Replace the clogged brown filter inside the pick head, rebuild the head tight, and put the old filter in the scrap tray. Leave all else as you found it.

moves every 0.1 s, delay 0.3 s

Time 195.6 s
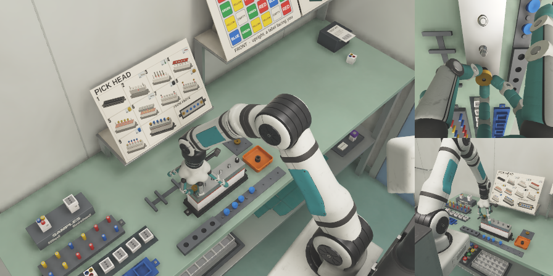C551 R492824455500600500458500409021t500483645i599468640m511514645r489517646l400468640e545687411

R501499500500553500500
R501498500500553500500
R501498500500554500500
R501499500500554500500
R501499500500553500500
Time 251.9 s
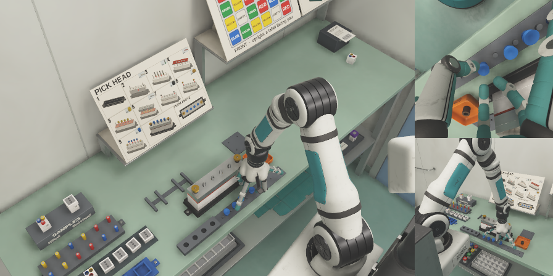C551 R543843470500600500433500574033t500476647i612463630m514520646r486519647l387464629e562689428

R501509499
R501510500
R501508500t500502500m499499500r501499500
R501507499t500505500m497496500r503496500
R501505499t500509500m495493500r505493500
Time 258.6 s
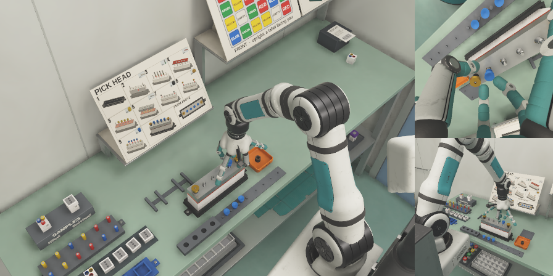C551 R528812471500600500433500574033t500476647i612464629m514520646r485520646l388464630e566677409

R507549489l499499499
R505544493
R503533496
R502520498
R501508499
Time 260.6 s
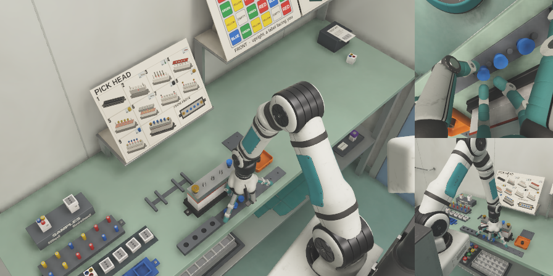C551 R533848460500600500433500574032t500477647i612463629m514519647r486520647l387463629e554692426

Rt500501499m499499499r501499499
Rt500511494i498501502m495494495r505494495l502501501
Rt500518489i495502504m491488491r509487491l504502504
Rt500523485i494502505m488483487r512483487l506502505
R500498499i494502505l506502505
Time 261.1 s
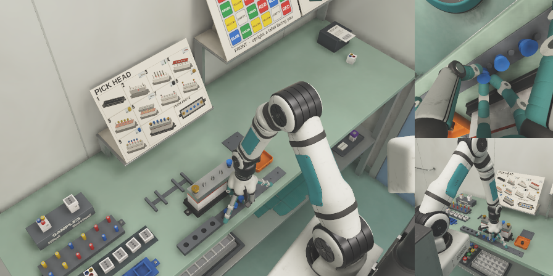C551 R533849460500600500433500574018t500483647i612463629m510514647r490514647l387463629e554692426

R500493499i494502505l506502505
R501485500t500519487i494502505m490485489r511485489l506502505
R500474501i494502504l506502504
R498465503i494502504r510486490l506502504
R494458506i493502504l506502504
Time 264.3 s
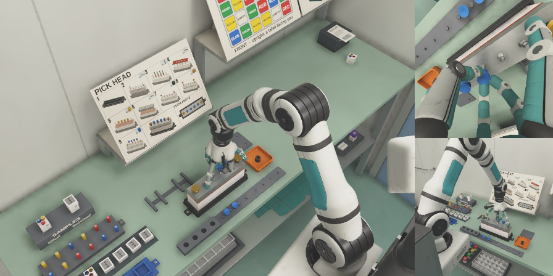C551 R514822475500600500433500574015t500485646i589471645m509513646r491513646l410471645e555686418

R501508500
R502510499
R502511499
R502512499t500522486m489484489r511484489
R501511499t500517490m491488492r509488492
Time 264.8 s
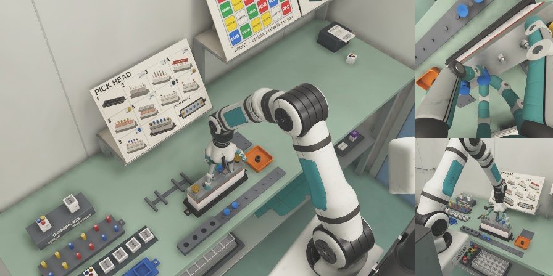C551 R514823475500600500433500574014t500485646i589471645m509512646r491513645l410471645e555686419

R501505499t500506497m497496498r502496498
R501494499t500497501m501502501r499502501
R502492499t500497501m501503501r498502501
R502492499t500497500m501502500r499502500
R501495500t500498500m501502500r499502500
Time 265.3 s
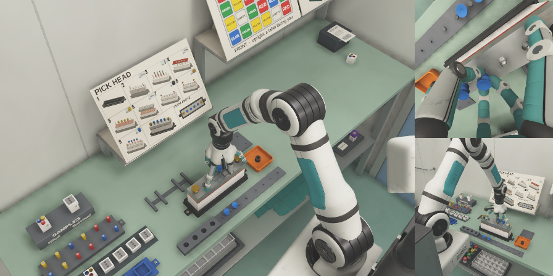C551 R514825475500600500433500574012t500486645i589471645m509511645r492512645l410471645e554687420

Rt500497499m502503499r498503499
Rt500493500i508497496m504506500r496505500l492498496
Rt500493500i513496492l487496492
Rt500495501i516494489l487496492
R501497499i515495489r498502501l487496491
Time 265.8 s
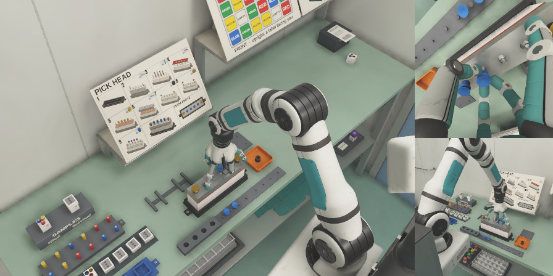C551 R514823475500600500433500574023t500480646i590471645m511515645r489516645l409470645e555686419

R502487498r499501501l489496491
R504477495i507498495l491497493
R510470485i504499496l494498495
R517473472
R521492465
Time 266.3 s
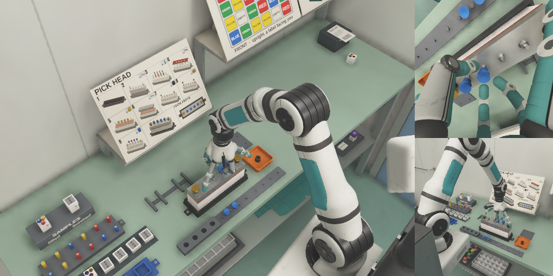C551 R514818474500600500433500574033t500475647i610464632m514520646r486520647l391464632e557684416

R522515463i502499498
R518534470i502499498
R513544478
R509549485i504499496
R507548491i504499496
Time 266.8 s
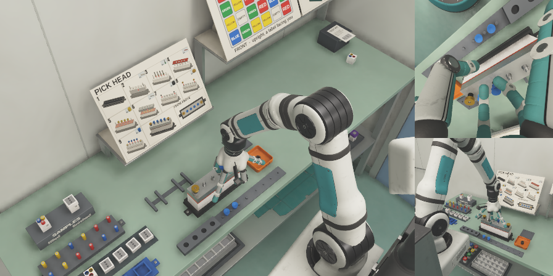C551 R524819458500600500433500574033t500475647i609465633m514520646r486520647l387463629e563677407

R504539495
R502527498
R501513499
hold
hold
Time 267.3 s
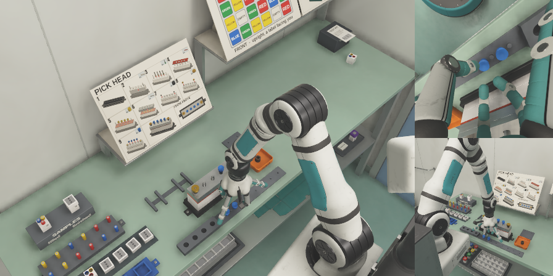C551 R527842453500600500433501574033t500475647i609465633m514520646r486520647l387463629e553687419

R501504499
R501509499
R500510500
R500508500t500502500m500499500r501498500
R501507499t500505500m498496500r503496500
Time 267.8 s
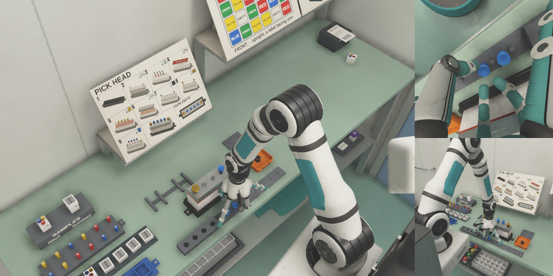C551 R527845453500600500433500574033t500475647i609465633m514520646r486520647l387463629e552689421

R501505500t500508500m496494500r505493500
R501502500t500510500m494492500r507491500
Rt500503498m498498499r502497498
Rt500510494i501499499m494493495r506492494l502501502
Rt500518488i499500501m491487490r510486489l505502504
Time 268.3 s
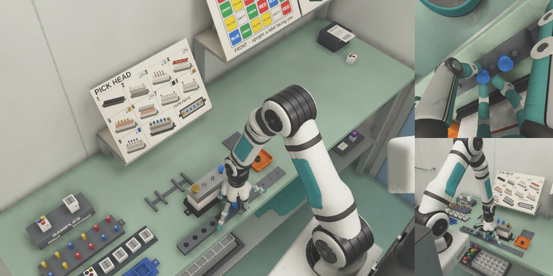C551 R526848453500600500433500574020t500483647i609465633m511515647r489515647l387463629e550691423

Rt500522486i496501503m489485489r512484488l507502506
Rt500520487i494502505l506502505
R501499500t500519488i494502505l506502505
R501493500t500517489i494502505r509485490l506502505
R501484500i496501503l506502504
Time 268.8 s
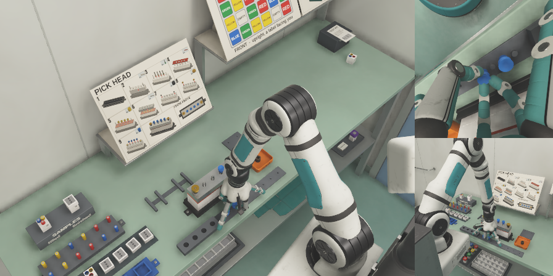C551 R527848453500600500433500574012t500487644i606465636m509512644r492512645l393465635e550691423

R499473501l506502504
R497464503i499501501l503501502
R492457507l504501503
R487454511
R479457516l502501501
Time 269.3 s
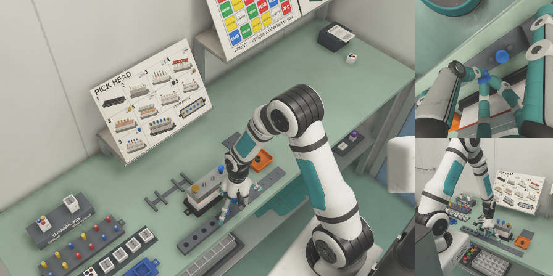C551 R526838454500600500433500574011t500487644i600467640m509511644r493511645l401468641e555685417

R474463520l498499498
R472474522
R473484522
R480493517
R487497511
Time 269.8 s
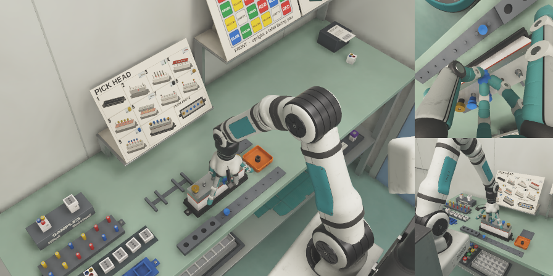C551 R514817463500600500433500574011t500487644i600468640m509511644r493511645l406469643e558680410

R493500505
R497501503
R500501501500500501500
hold
R501499500
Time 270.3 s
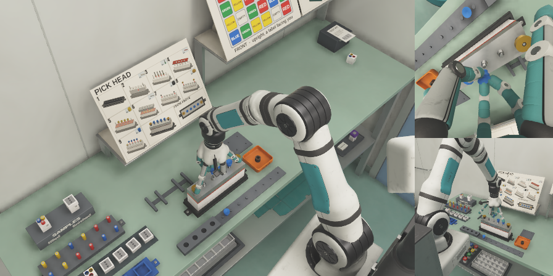C551 R507816468500600500433500574011t500487644i600468640m509511644r493511645l406469643e555683413

hold
R501500500
R501505500
R501509500
R501509500m490487490r508485490
R501507500
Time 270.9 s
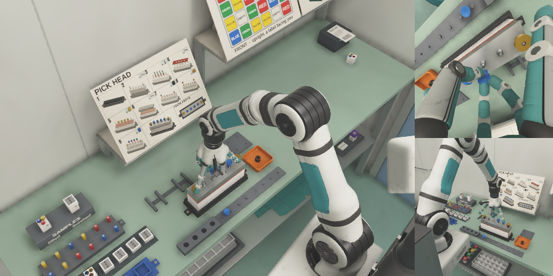C551 R506817469500600500433500574011t500487644i600468640m509511644r493511645l406469643e554683413

R501506499
R501504499
hold
hold
hold
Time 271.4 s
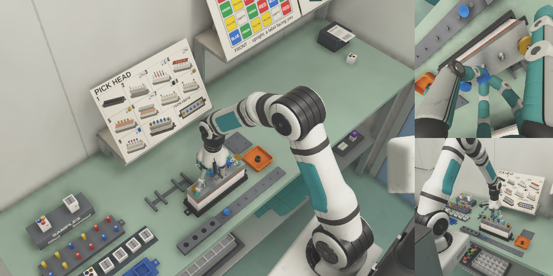C551 R506822469500600500433500574014t500485645i600468640m509512645r491512645l406469643e553685415

R501502500
R501506500
R501507500
R502508499
R502511499
R502512499
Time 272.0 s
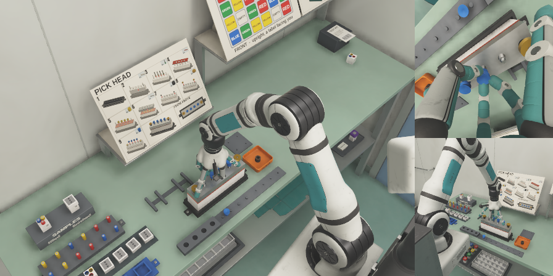C551 R506823469499600500433500574015t500485645i600468640m509512645r491512646l406469643e552686416

R502511499t500521487r511485489
Rt500515491m493490494r509489492l496499497
R501496500t500502499m499498499r503499499l499500499
R501493499t500496501m501502501r499503501l499500500
R501492500t500496501m501502501
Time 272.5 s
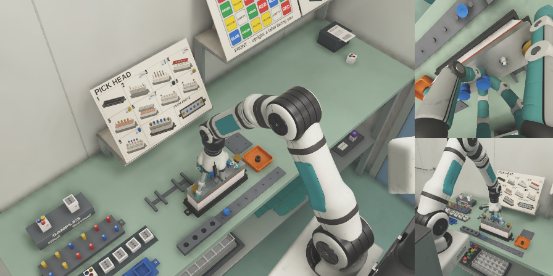C551 R506826469500600500433500574009t500488644i600468640m507510643r491509644l406469643e551687417

R501493500m501502500r499502500
Rt500498500m501501500r499502500
Rt500497500i502499498m502503500r497504500l496499498
Rt500494500i506498496m504506500r496506500l492497495
Ri505498496m505506501r497506501l488496491
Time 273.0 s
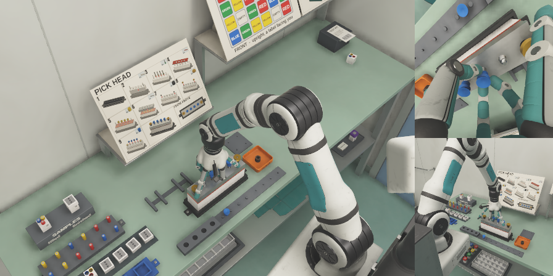C551 R506824469500600500433500574018t500482646i600468640m510513645r489513646l405469643e552686416

R501497499t500496501i511496491m503504502r498504501l492497494
R502487498l493498495
R504476495l493498494
R510470484l495499496
R517473472i504499496
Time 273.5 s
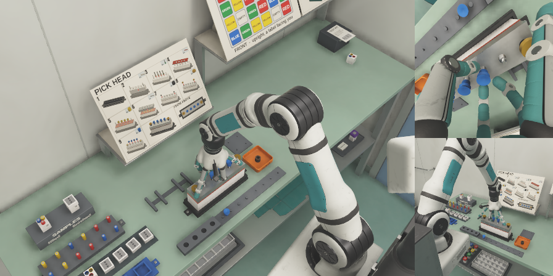C551 R506822469500600500433500574032t500476646i605466636m514519646r486519646l395465636e553685415

R522492465l496499496
R522516464i504499496
R518535470
R513544478i504499496
R509548485
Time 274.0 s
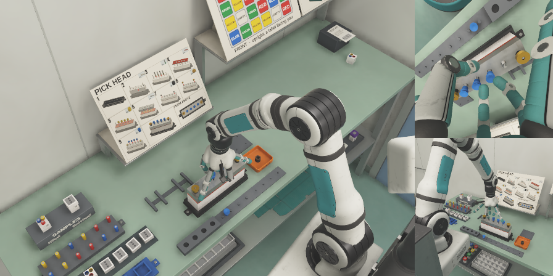C551 R514813456499600500433499574033t500475647i609465633m514519647r486519646l389464631e561677404

R506547491
R505539495
R503527498
R502513499
hold
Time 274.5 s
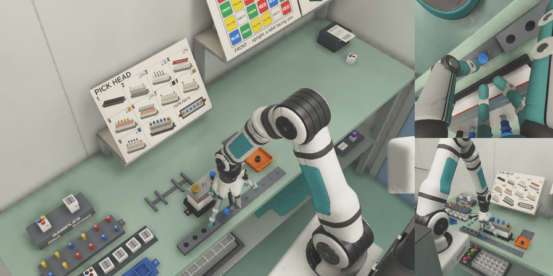C551 R519838447500600499433500574033t500475647i609465633m514519647r486519646l387464629e551685414

hold
R500504499
R500509499
R500511500
R500509500t500502500m499498500r501499500
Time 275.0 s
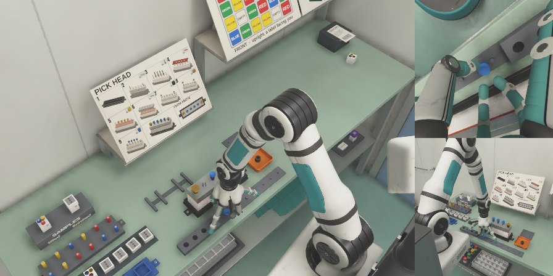C551 R519843447500600500433500574033t500475647i609465633m514519647r486519646l387464629e548688416

R501507500t500505500m497495500r503496500
R501505500t500509500m495493500r505494500
Rt500511500m496496500r506492500
Rt500505500m496495500r503496500
Rt500501499m499498499r501499499
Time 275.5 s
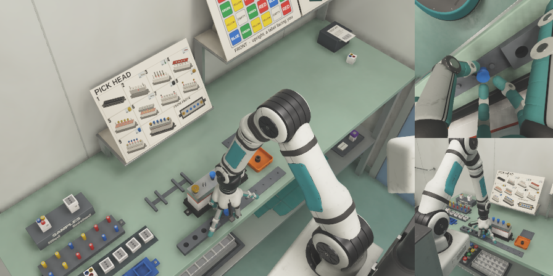C551 R519848446500600500433500574027t500478647i609465633m513517647r487518647l387464629e546691419

Rt500509494i502499498m494492495r505493495l503501502
Rt500518488i499500500m490487490r510487490l506502505
Rt500520487i497501503m489486489r511486489l506502505
R501498500t500515491i495501504m491489492r508489492l506502505
R501492500i496501503l506502505
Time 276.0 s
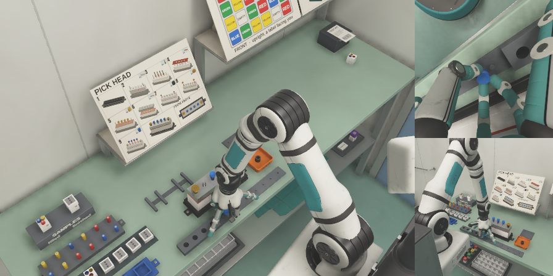C551 R519849446500600500433500574016t500484646i609465633m510513647r490513646l389464630e546691419

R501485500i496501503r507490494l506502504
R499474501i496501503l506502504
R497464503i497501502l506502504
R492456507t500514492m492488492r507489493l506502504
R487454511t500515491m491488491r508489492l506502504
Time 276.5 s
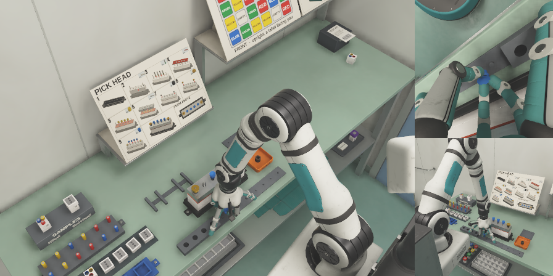C551 R519844447500600500433500574012t500487645i602467638m508512646r492512645l398467637e549687415

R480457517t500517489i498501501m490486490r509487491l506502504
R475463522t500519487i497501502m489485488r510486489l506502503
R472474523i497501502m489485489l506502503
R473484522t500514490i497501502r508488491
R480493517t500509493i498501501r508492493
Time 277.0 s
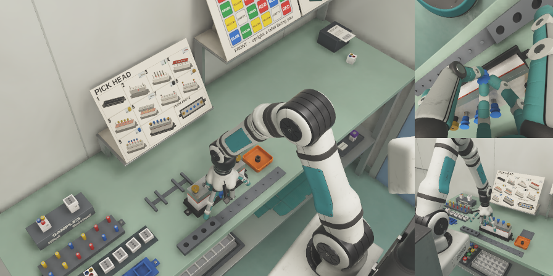C551 R511822453499600500433500574011t500487645i598468641m508511645r492512645l406470643e556680407

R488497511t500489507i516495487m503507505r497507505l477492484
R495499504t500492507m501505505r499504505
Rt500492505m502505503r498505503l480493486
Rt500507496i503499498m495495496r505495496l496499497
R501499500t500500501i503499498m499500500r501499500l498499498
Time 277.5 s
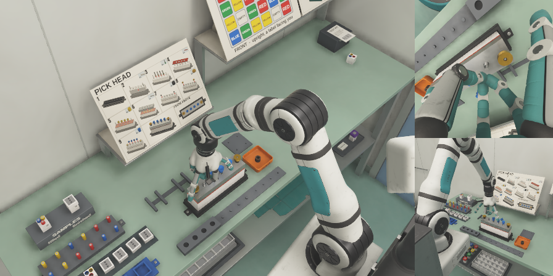C551 R500816462500600500433500574003t500492642i602467638m507507644r493508644l401468639e552683410

Rt500505498i499500501m497496498r503496498l501501501
Rt500510494i497501502m493492494r507492494l504501503
Rt500497501i501500499m501502501r499502501l499500499
Rt500499501i503499497m499501500r501501500
Rt500497502i502499499m500503501r500503501l503501503
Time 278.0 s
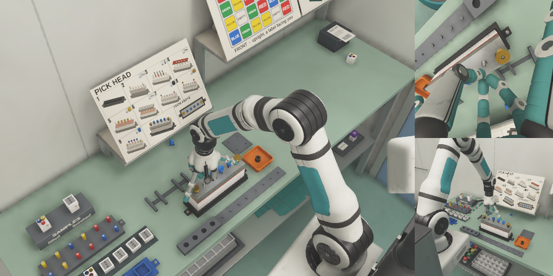C551 R499816462500600500433500574003t500492644i611464631m507507645r493508645l389464630e552683410

Rt500504498i499500500m496498498r504497498
R500499501500498499500t500505497i499500501m496496497r504496497
R496497506498490496500t500502499i501500499m498498499r502498499l501500500
R492495511497481492500t500494502i504499497m501503501r499503501l496499496
R489495517496471487500t500491503i504499497m502506502r498505502l494498494
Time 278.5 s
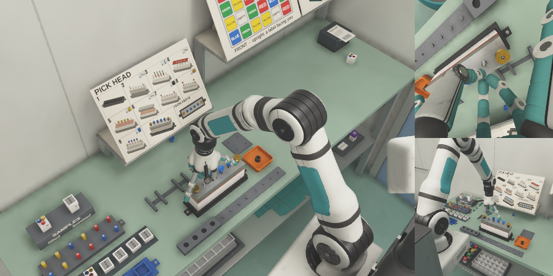C551 R499816462500600500433500574002t500493644i608465633m506507645r493508645l392465634e552683410

R488497521494462484500
R489502524493457482500
R492508526493455481500t500499501
R496514526494454480500i502499498
R499519525494453480500
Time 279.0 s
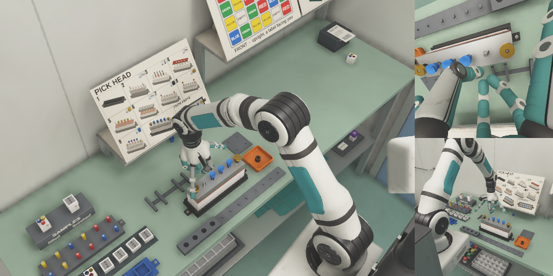C551 R494814470522598497408522532012t500486646i611464631m508511646r492511646l388464630e540694417

R501523524494453481500
R502525523494454481500
R502526522494456482500
R502526522494460484500
R502526521496467486500
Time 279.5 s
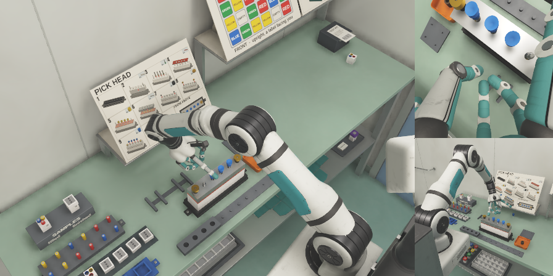C551 R493824484551584519430552451013t500485647i613463629m508512646r491512646l387463629e526712422

R500525521497474490500
R498523521498483494500
R497520521499490497500
R496518519
R495515517
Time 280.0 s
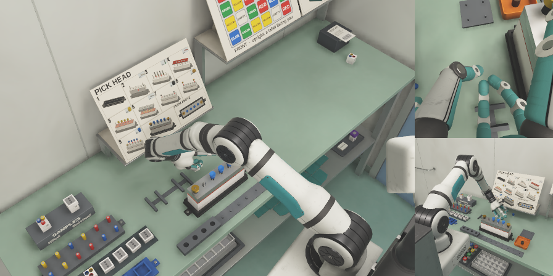C551 R493837497552573544487557419013t500485647i613463629m508512646r491512646l387463629e521724424

R494512516
R494510514
R494507511
R495505509
R497503506
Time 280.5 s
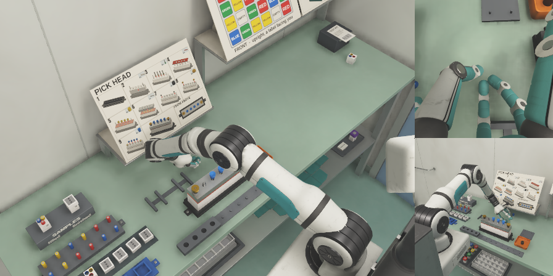C551 R489846507551573546493557418013t500485647i613463629m508512646r491512646l387463629e519737429

R499501503
R500499502
hold
hold
R499501502
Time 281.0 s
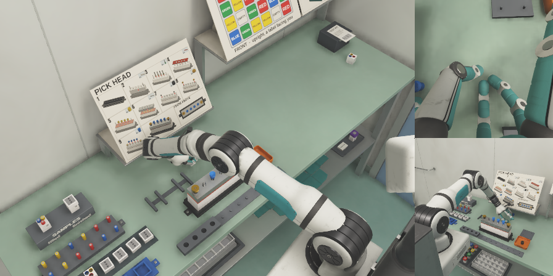C551 R487848510551573546493557418013t500485647i613463629m508512646r491512646l387463629e519742430

R497502505
R497502507
R498501507
R501500505
R503500504
